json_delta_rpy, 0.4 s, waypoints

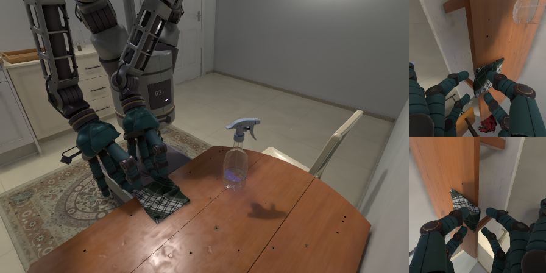R 569 -457 812, 66 12 -74, -74 -2 -67, 47, tips 0 -39 231, 37 163 207, 0 35 234, -37 162 209. L 583 -358 812, 66 -16 -74, 74 -7 67, 50, tips 0 40 232, 37 -165 206, 0 -38 235, -37 -163 207. Camera 1115 -720 1354, -56 64 -53, 74 67 2

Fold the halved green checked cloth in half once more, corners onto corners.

{"right": {"position": {"x": 6.6, "y": 1.4, "z": -19.9}, "rotation": {"roll": -0.4, "pitch": 0.5, "yaw": -0.5}, "grip": 0.20, "thumb": {"thumb_x": 0.0, "thumb_y": 1.5, "thumb_z": -0.1}, "index": {"index_x": 0.0, "index_y": 0.6, "index_z": -0.6}, "middle": {"middle_x": 0.0, "middle_y": -1.7, "middle_z": 0.3}, "ring": {"ring_x": 0.0, "ring_y": 2.2, "ring_z": -2.4}}, "left": {"position": {"x": 7.8, "y": 1.7, "z": -20.4}, "rotation": {"roll": -0.1, "pitch": 0.5, "yaw": -0.6}, "grip": 0.18, "thumb": {"thumb_x": 0.0, "thumb_y": -6.1, "thumb_z": -1.4}, "index": {"index_x": 0.0, "index_y": 3.8, "index_z": 2.5}, "middle": {"middle_x": 0.0, "middle_y": 10.7, "middle_z": -2.0}, "ring": {"ring_x": 0.0, "ring_y": 2.6, "ring_z": 3.1}}}
